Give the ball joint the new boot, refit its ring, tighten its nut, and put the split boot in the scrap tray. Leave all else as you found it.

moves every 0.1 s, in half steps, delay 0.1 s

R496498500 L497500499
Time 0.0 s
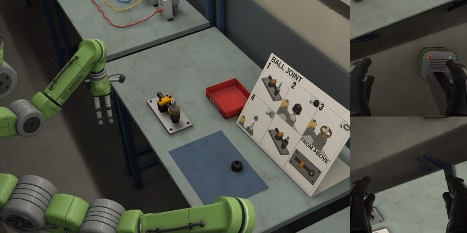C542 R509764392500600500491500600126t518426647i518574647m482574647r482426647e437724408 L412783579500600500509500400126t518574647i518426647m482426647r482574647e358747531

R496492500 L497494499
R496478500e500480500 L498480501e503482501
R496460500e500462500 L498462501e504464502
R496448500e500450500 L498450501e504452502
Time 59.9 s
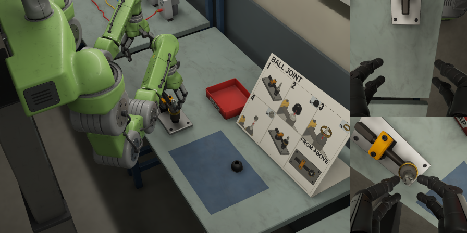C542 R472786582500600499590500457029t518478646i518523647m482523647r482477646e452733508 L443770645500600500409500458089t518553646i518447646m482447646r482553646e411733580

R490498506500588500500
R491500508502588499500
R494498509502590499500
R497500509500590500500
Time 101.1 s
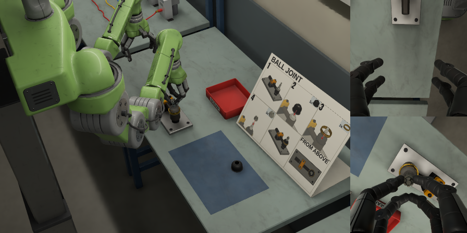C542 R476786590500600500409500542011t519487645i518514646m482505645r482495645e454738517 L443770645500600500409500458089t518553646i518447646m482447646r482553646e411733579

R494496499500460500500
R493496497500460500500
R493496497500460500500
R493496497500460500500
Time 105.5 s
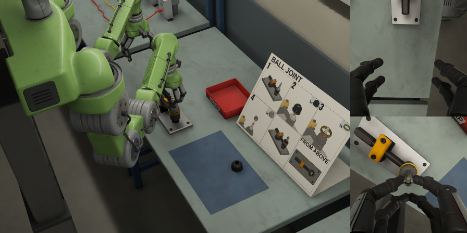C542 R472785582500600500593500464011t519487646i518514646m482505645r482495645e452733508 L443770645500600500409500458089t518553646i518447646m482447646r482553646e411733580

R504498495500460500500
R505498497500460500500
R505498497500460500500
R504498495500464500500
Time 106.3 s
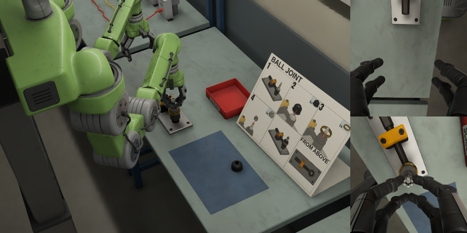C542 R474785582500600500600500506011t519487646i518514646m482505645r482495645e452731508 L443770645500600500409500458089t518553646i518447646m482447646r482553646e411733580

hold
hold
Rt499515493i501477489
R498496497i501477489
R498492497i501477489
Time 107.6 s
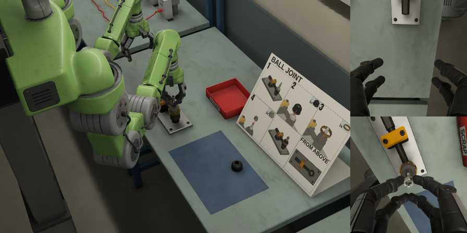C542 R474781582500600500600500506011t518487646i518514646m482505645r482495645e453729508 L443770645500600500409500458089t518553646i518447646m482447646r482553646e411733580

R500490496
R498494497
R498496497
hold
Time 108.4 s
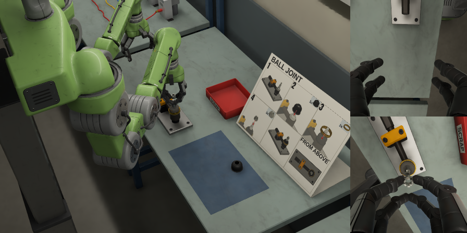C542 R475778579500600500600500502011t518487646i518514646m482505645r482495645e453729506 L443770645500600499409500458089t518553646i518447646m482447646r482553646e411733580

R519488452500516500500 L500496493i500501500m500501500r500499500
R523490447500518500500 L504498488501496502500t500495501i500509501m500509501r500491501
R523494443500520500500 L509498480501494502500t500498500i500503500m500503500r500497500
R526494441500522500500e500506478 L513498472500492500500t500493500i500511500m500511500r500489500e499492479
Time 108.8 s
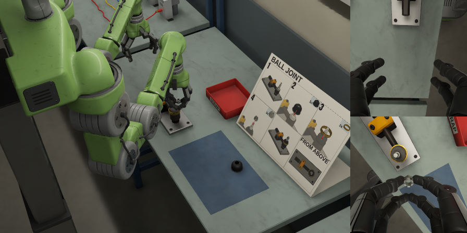C542 R480777568500600501599500489011t518487646i518514646m482505645r482495645e453731497 L444770643500600500410500456082t518550647i518452647m482452647r482548647e411733578

R528492437497522499500 L516498466502492499500t500483499i500524498m500524498r500476498
R529492431498524501500 L515498464500492500500t500499500i500499500m500499500r500501500
R531496426500526500500 L516500461500490500500i500494500m500494500r500506500
R530496424499526498500 L517500460500488500500t500501500i500495500m500495500r500505500
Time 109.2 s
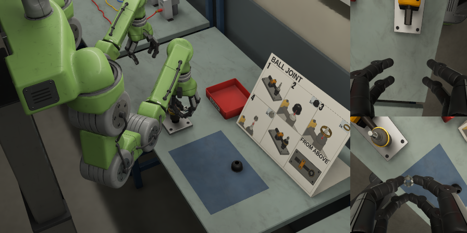C542 R485775556500600500597500474011t518487646i518514646m482505645r482495645e453732490 L447770638500600500413500451064t518542647i518462647m482462647r482538647e411732574

R531496423497526499500 L521500458500488500500t500499500i500498500m500498500r500502500
R532496425498528501500 L521498455499488498500t500499500i500499500m500499500r500501500
R534496423498528501500 L520500454499488498500t500499500i500499500m500499500r500501500
R536498420497528499500 L522500453500488500500t500499500
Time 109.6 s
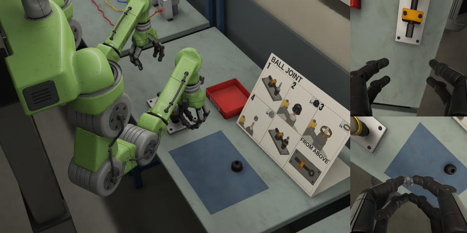C542 R493774539500600501588501453011t518487646i518514646m482505645r482495645e451734478 L452770628500600500418500443071t518544647i518457647m482457647r482543647e410731567

R538498419497528499500 L525500453500488500500t500498500i500502500m500502500r500498500e499504479
R538500419499530498500 L525498453500486500500t500493499i500511499m500511499r500489499e500508481
R538502419500530500500t501515493i499477489 L524500452498486501500t500498500i500502500m500502500r500498500e499508484
R538502419498530501500i499477489e491494470 L525500451500486500500t500493499i500509499m500509499r500491499
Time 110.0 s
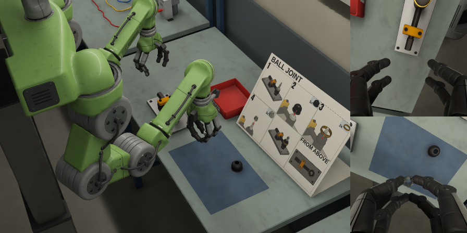C542 R501774522500600501577501436011t518487646i518514646m482505645r482495645e449735470 L457770618500600501424500435059t518538646i518463646m482463646r482537646e409732563

R540500417497528499500i499477489e494500475 L525502451499486498500t500500501i500500501m500500501r500500501
R541498419499528498500i499477489 L524502452499486498500t500499500
R539500420499528498500i499477489 L524504452498488501500i500500501m500500501r500500501e499506487
R537498421497528499500i499477489 L525502453500488500500t500499500i500501500m500501500r500499500e500506488
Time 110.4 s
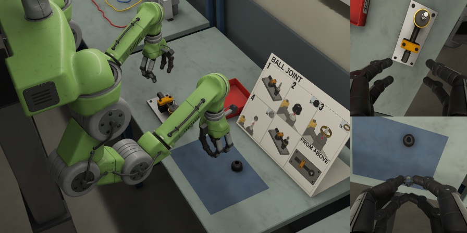C542 R508774507500600501563501423011t519487646i518514646m482505645r482495645e448735466 L462771609500600501430500428058t518537646i518463647m482463647r482537647e408732559

R534498423497528499500i499477489 L525504453500486500500i500501500m500501500r500499500e500506488
R532498425498526501500i499477489 L523506454499486498500e500506488
R532502427500524500500i499477489 L523508454497488499500e501506490
R531502433499524498500i499477489 L521508458500488500500e499502491
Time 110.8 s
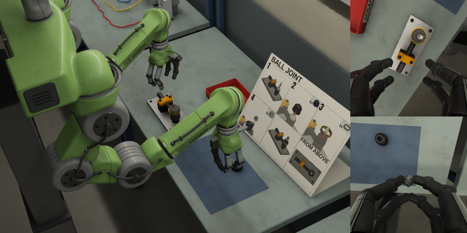C542 R515774491499600500547501412011t519487646i518514646m482505645r482495645e448735463 L467772600500600501438500422056t518536646i518464647m482464647r482536647e408734557

R528502437499524498500i499477489 L519508459500488500500e499502491
R525502439497522499500i499477489 L517510463499490498500e500504493
R524502442497520499500i499477489e508498497 L516512466499490498500e500506493
R522500445499520498500i499477489 L514514470500490500500
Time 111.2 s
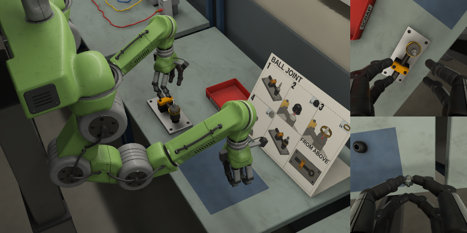C542 R521775478500600500532500405011t519487646i518514646m482505645r482495645e450736462 L471774591500600501444500417056t518536646i518464647m482464647r482536647e408734555

R521498451500518500500i499477489 L512516474500492500500
R518498458500516500500i499477489 L507518481500492500500
R517498463499514498500 L503520486499494498500
R509498477 L500512493
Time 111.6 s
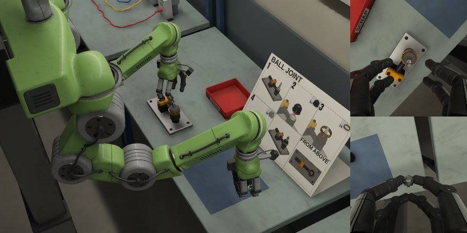C542 R526775467500600501518501402011t519487646i518514646m482505645r482495645e453735460 L474779586499600501450500413056t518536646i518464647m482464647r482536647e407736554

R502496492 L499504498
L498500501500500500500
hold
hold
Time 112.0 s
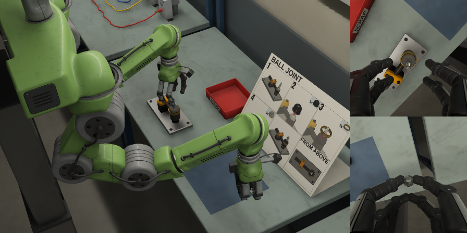C542 R527775466500600500517500402011t519487646i518514646m482505645r482495645e454735460 L474780586500600500450500413056t518536646i518464647m482464647r482536647e407737553

R497500499 L497498499
L497502499t500499500m500501500r500499500
L497510499
L498516501t500498500i500504499m500504499r500496499
L498520501t500491498i500514497m500514497r500486497
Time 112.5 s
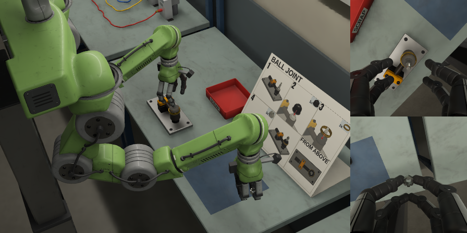C542 R527775466500600500518500402011t519487646i518514646m482505645r482495645e453735460 L474781586500600500450500413056t518536646i518464647m482465647r482535647e407737553

L498522501t500498500i500503500m500503500r500497500
L498524501i500498501m500497501r500503501
L496526500t500502501i500495501m500494501r500506501
L494528499m500497500r500503500
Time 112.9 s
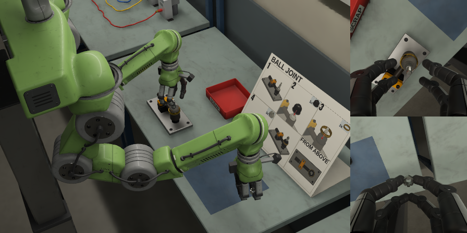C542 R527775466500600500518500402011t519487646i518514646m482505645r482495645e453735460 L474786586500600500450500413048t518533646i518469647m482469647r482531647e407740553

L496528500m500500499r500500499
L497528499m500501500r500499500
L497526499
L497522499
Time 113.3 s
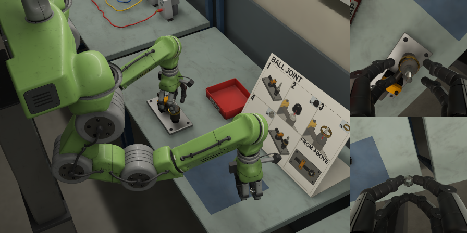C542 R527775466500600500518500402011t519487646i518514646m482505645r482495645e453735460 L473792586499600500450500413049t518532646i518468646m482468646r482532646e406743553

L498520501
L497518499
L497512499
hold
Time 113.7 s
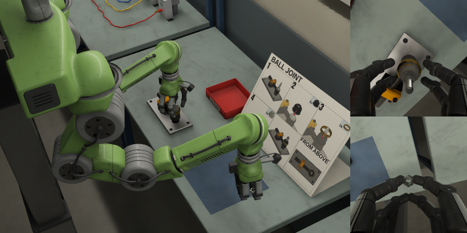C542 R527775466500600500518500402011t519487646i518514646m482505645r482495645e453735460 L473796586500600500450500413049t518532646i518468646m482468646r482532646e405745553

L499500498
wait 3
L497500499
L497500502
hold
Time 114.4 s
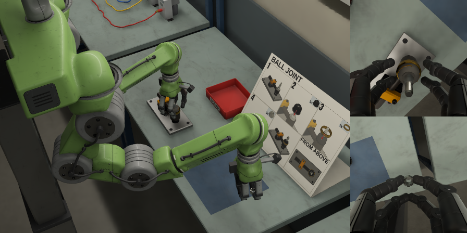C542 R527775466500600500518500402011t519487646i518514646m482505645r482495645e453735460 L473797586500600500450500413049t518532646i518468646m482468646r482532646e405745553

L498500501
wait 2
Lt500497500i500503500m500503500r500497500
L499498498i500505499m500505499r500495499
Lt500489497i500517496m500516496r500484496
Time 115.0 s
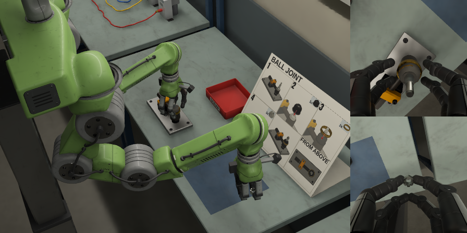C542 R527775466500600500518500402011t519487646i518514646m482505645r482495645e453735460 L473797587500600500450500413048t518532646i518468646m482469646r482531646e405745553

Lt500498500i500502500m500502500r500498500
Lt500491498i500511498m500511498r500489498
Lt500487497i500518495m500516495r500483495
L499498498t500481494i500525491m500525491r500475491
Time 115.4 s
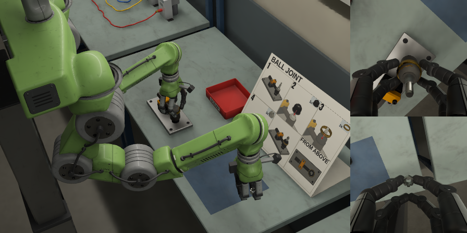C542 R527775466500600500518500402011t519487646i518514646m482505645r482495645e453735460 L474797587500600500450500413030t518524645i518478645m482480645r482521645e405745553

Lt500483494i500525490m500522491r500477490
Lt500487495i500520492m500517493r500482493
Lr500482493
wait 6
L499496498
hold
hold
Lt499484494i500525490m500522491r500476490
Lt499481492i501528487m501525488r501473487
L499494498t499480491i501530486m501526487r501472486
hold
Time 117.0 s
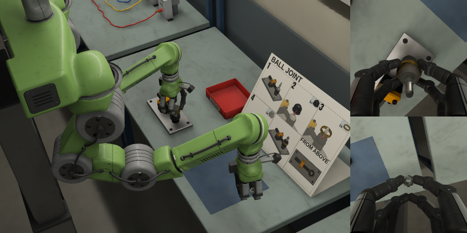C542 R527775466500600500518500402011t519487646i518514646m482505645r482495645e453735460 L474797586500600500450500413025t519521645i518480645m482482644r482519645e405745553

L499494498t499481492i501529486m501526488r501472487
L499496498t499487495i501521491m501518493r501480492
L499496498t499488496i501519493m501516494r501482493
L499496498t499487495i501521491m501518492r501480492
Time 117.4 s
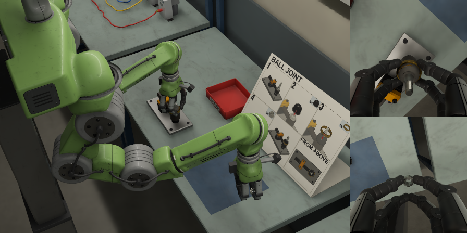C542 R527775466500600500518500402011t519487646i518514646m482505645r482495645e453735460 L474796586500600500450500413025t519521645i518480645m482482644r482519644e405745553

L499494498t499484494i501525490m501522491r501476490
Lt499482492i501528487m501525488r501473487
L497494499t499481492i501529486m501527487r501472486
Li501529486m501526487r501472486
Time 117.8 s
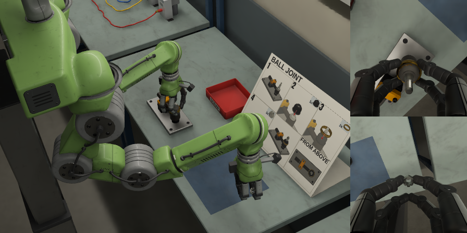C542 R527775466500600500518500402011t519487646i518514646m482505645r482495645e453735460 L474796586500600500450500413025t519521645i518480645m482482644r482519645e405744553

Lt499484494i501526489m501523490r501476489
Lt498488496i501520492m501516494r501482493
Li501520492m501516494r501482493
Li501520492m501517493r501482493
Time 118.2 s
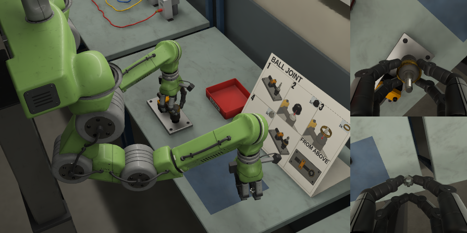C542 R527775466500600500518500402011t519487646i518514646m482505645r482495645e453735460 L474795586500600500450500413025t519521645i518480645m482482644r482519645e405744553

Li501520492m501517493r501481492
L497500499t499487495i501519492m501517493r501481492
Li501519492m501517493r501481493
Li501519492m501517493r501481493
Li501519492m501517493r501481492
Li501519492m501517493r501481492
Li501519492m501517493r501481492
L497496499i501519492m501517493r501481492
L497492499i501519492m501517493r501481492
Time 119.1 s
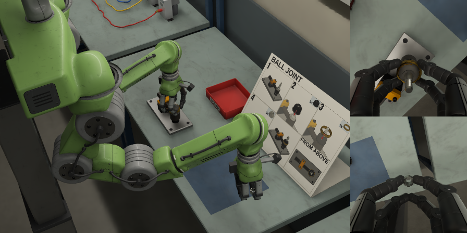C542 R527775466500600500518500402011t519487646i518514646m482505645r482495645e453735460 L474795586500600500450500413026t519521645i518480645m482482644r482519645e405744553

L499486498i501519492m501517493r501481492
L499482498i502519492m502517493r502481492
L499478498i502519492m502517493r502481492
L499474498i502519492m502517493r502481492
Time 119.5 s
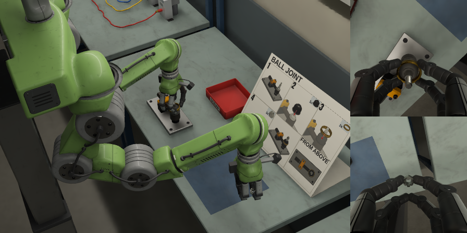C542 R527775466500600500518500402011t519487646i518514646m482505645r482495645e453735460 L474793586500600500450500413026t519521645i518480645m482482644r482519645e405743553

Re500498500 L497468499i502519492m502517493r502481492e504494502
L497462499i502519492m502517493r502481492
Re504506500 L497458499t499486495i502521492m502518493r502479492
L500458496t499487495i502519492m502517493r502481492
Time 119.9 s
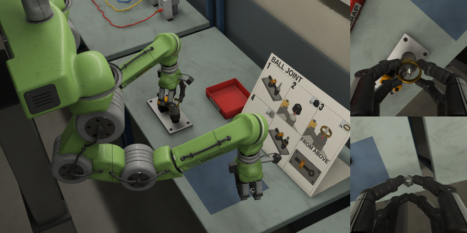C542 R527775466500600500518500402011t519487646i518514646m482505645r482495645e453735460 L474787586500600500450500413026t519521645i518480645m482482644r482519645e406741553

L506462484i502519492m502517493r502481492
L510468472500502500500i502519492m502517493r502481492
L517478460500504500500i502519492m502517493r502481492
L520490454500506500500i502519492m502517493r502481492
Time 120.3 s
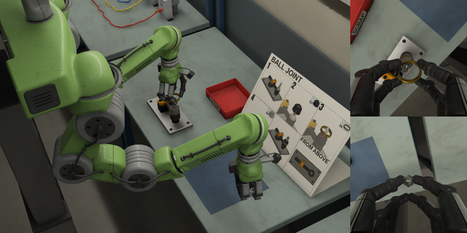C542 R527775466500600500518500402011t519487646i518514646m482505645r482495645e454736460 L475778582500600501449501414026t519521645i518480645m482482644r482519645e407736553

L521498451i502519492m502517493r502481492
L522504453497504499500i502519492m502517493r502481492
L522508453497504499500i502519492m502517493r502481492
L522512453499504498500i502519492m502517493r502481492
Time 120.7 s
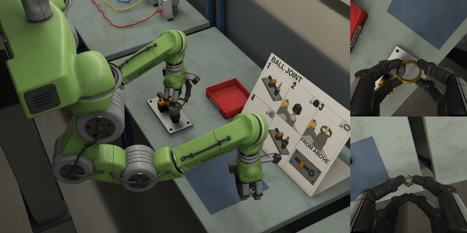C542 R527775466500600500518500402011t519487646i518514646m482505645r482495645e454736460 L480778572500600500446500416026t519521645i518480645m482482644r482519645e409735552

L520514454500504500500i502519492m502517493r502481492
L519518455500504500500i502519492m502517493r502481492
L517522456499506498500i502519492m502517493r502481492
L516526459i502519492m502517493r502481492
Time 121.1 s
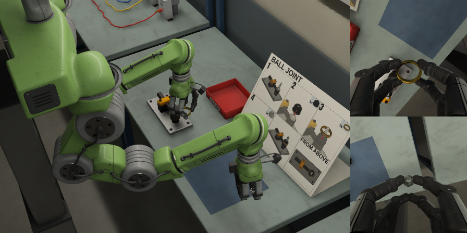C542 R527775466500600500518500402011t519487646i518514646m482505645r482495645e454736460 L485782562500600501444500417026t519521645i518480645m482482644r482519645e411736550

L516528461499504498500t499486495i502521492m502518493r502479492
L514530463499504498500i502521492m502518493r502479492
L513532465499506498500t499483493i502524489m502522490r502476489
L514538470t499481492i502527488m502525489r502473488
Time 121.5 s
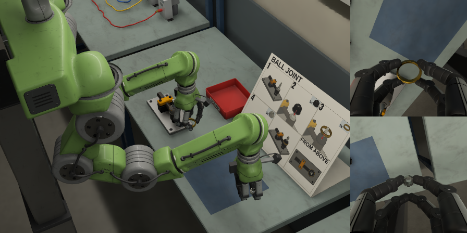C542 R527775466500600500518500402011t519487646i518514646m482505645r482495645e454736460 L488787555500600500442500419026t519521645i518480645m482482644r482519645e412738549

L513542472500504500500t499480491i502529486m502526487r502471486
L508544476500504500500i502529486m502526487r502472486
L504546481499504498500i502529486m502526487r502472486
L502550484499504498500i502529487m502526488r502472487
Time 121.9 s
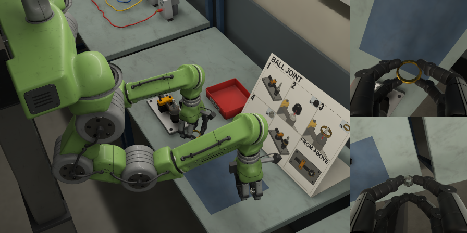C542 R527775466500600500518500402011t519487646i518514646m482505645r482495645e454736460 L491796549499600500439500421025t519521645i518480645m482482644r482519645e415741548

L502552489499506498500i502529487m502526488r502472487
L500550493i502529487m502526488r502472487
L499540498501502497500i502529487m502526488r502472487
L498526501i502529487m502526488r502472487
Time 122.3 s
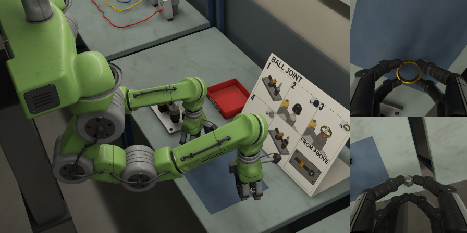C542 R527775466500600500518500402011t519487646i518514646m482505645r482495645e454736460 L492807546500600500436499423025t519521645i518480645m482482644r482519645e415745548

L498512501i502529487m502526488r502472487
Lt499487495i502521492m502518493r502480492
Lt499488496i502519493m502516494r502482493
Li502520493m502517494r502482493
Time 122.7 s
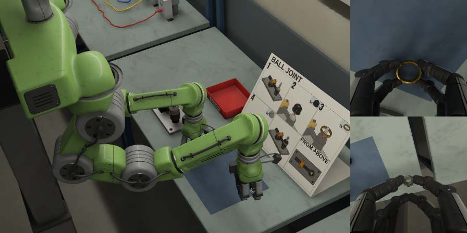C542 R527775466500600500518500402011t519487646i518514646m482505645r482495645e454736460 L492811546501600500436500423025t519521645i518479645m482482645r482519645e414747548

Rt499516493i501478490 Li502520492m502517493r502482493
L498502501i502520492m502517493r502482492
Li502520492m503517493r502482492
L497502499i503520492m503517493r503481492
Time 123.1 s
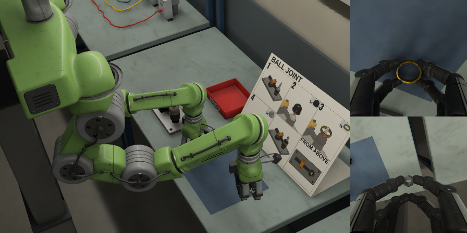C542 R527775466500600500518500402011t518487646i518514646m482505645r482495645e454736460 L492811546501600500436500423026t519521645i518479645m482482645r482519645e415747548

L497502499i503520492m503517493r503481493
Li503520492m503517493r503482493
L498500501i503520492m503517493r503482493
L498502501t498487495i503520492m503517493r503481492
Li503520492m503517493r503481492
L498504501t499486495i503522491m503519492r503480492
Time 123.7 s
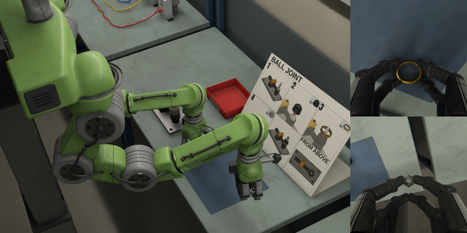C542 R527775466500600500518500402011t518487646i518514646m482505645r482495645e454736460 L492812546501600500436500423026t519521645i518479645m482482645r482519645e414747548

Lt499484494i503525489m503522490r503477490
L498498501t499481492i503528487m503525488r503473488
Lt499480492i503529486m503527487r503472487
L497500499i503529486m503526487r503472486
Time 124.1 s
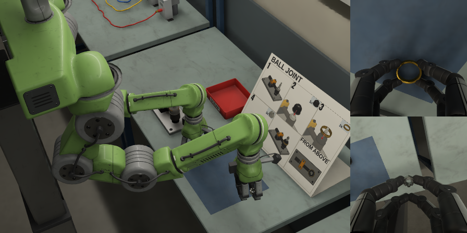C542 R527775466500600500518500402011t518487646i518514646m482505645r482495645e454736460 L492812546501600500436500423025t519521645i518480645m482482644r482519645e415747548

Li503529486m503526487r503472486
Li503529486m503526487r503472486
Li503529486m503526488r503472487
Lt499486494i502521491m502519492r502480491
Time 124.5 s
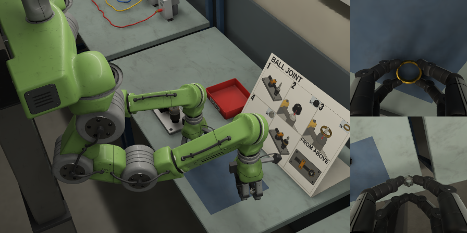C542 R527775466500600500518500402011t518487646i518514646m482505645r482495645e454736460 L492812546501600500436500423025t519521645i518480645m482482644r482519644e414747548

Lt500496498i501507498m501506498r501494498
Lt500501500i500499500m500499500r500501500
Lt500501500i500499500m500499500r500501500
Lt500502500i500499500m500499500r500501500
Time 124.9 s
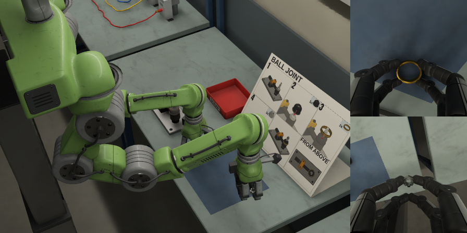C542 R527775466500600500518500402011t518487646i518514646m482505645r482495645e454736460 L492812546501600500436500423027t519522645i518479645m482481645r482520645e414747548

Lt500502500i500498500m500498500r500502500
Lt499507500i500494500m500492500r500507500
Lt499509501i500490501m500488501r500510501
Lt499510501i500489501r500512501
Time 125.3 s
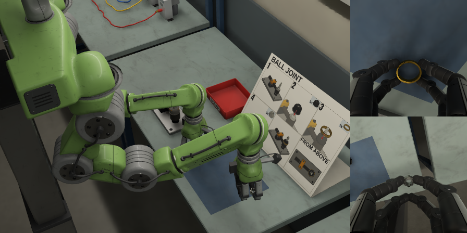C542 R527775466500600500518500402011t518487646i518514646m482505645r482495645e454736460 L492812546501600500436500423036t519527645i518475645m482476645r482525645e414747548

Lt499508502i500490502m500494502r500511502
L498498501t500502501r500508502
Rt501516493i499477490 L498494501t500497500i500501500m500503500r500499501
Ri499477490 L498488501t500486497i500519496m500517496r500481496
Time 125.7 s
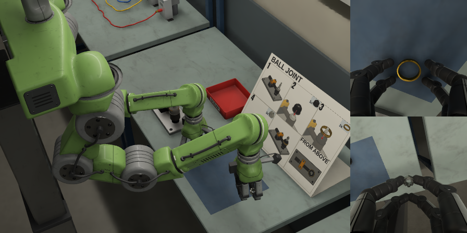C542 R527775466500600500518500402011t518487646i518514646m482505645r482495645e454736460 L492812546501600500436501423054t518535647i518465647m482468647r482535647e415747548

Ri499477490 L498478501t500478494i500533490m500530490r500467490
Ri498477490 L498474501t500502501i500498501m500495501r500502501
Ri498477490 L497482499
Ri499477489 L497494499t500513503r500519505
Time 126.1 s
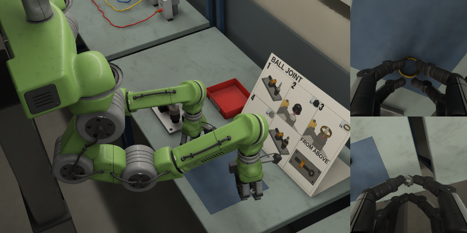C542 R527775466500600500518500402011t519487646i518514646m482505645r482495645e454736460 L492808547501600500436501423017t518519644i518487642m482487642r482513642e414746548

Ri499477489
Ri499477489
Ri499477489 L498494501
Ri499477489 L498472504500498500500
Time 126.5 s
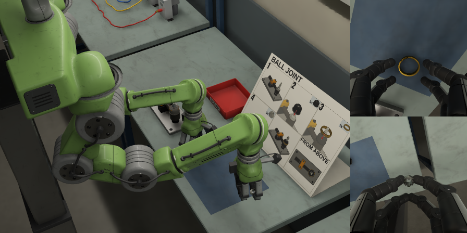C542 R527775466500600500518500402011t519487646i518514646m482505645r482495645e454736460 L492807546501600500436501423048t518532647i518468647m482468647r482531647e414745548

Ri499477489 L496452505500496500500
Ri499477489 L492444510500496500500
Ri499477489 L488444515500496500500
Ri499477489 L485446521498496501500
